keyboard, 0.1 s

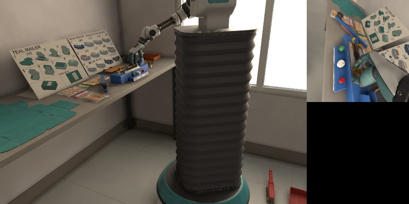R -133 412 1675, 0 100 0, -91 1 -41, 30, tips 14 24 125, 24 69 126, 7 70 126, -10 41 65, -21 39 59. Base. Camera 1277, -2 38 92, 100 5 0

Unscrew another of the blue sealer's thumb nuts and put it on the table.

> e6 x1 ring 0 -1 1
